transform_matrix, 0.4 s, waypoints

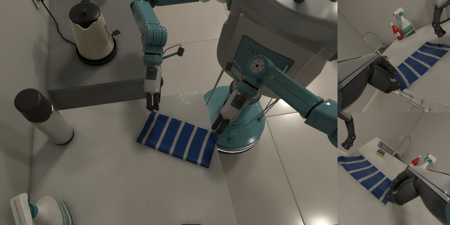R 514 -211 979, 19 23 -96, 89 38 26, 18, tips 15 30 124, 21 63 126, 4 63 125. L 457 -3 979, 27 -11 -96, -96 -12 -25, 18, tips 15 -30 124, 21 -63 125, 4 -63 125. Camera 829 36 1749, -37 -23 -90, -58 82 3
right matrix: -0.419 0.889 0.185 0.514 0.898 0.377 0.227 -0.211 0.132 0.261 -0.956 0.979; gripper: 0.018; thumb: 0.015 0.030 0.124; index: 0.021 0.063 0.126; middle: 0.004 0.063 0.125
left matrix: 0.091 -0.960 0.265 0.457 -0.986 -0.124 -0.109 -0.003 0.137 -0.252 -0.958 0.979; gripper: 0.018; thumb: 0.015 -0.030 0.124; index: 0.021 -0.063 0.125; middle: 0.004 -0.063 0.125

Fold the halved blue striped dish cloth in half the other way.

right matrix: -0.368 0.923 0.109 0.552 0.924 0.350 0.154 -0.150 0.104 0.157 -0.982 0.986; gripper: 0.022; thumb: 0.015 0.028 0.124; index: 0.021 0.065 0.126; middle: 0.004 0.065 0.125
left matrix: -0.323 -0.831 0.452 0.449 -0.942 0.240 -0.233 0.028 0.085 -0.502 -0.861 0.971; gripper: 0.026; thumb: 0.015 -0.026 0.124; index: 0.021 -0.067 0.125; middle: 0.004 -0.067 0.125
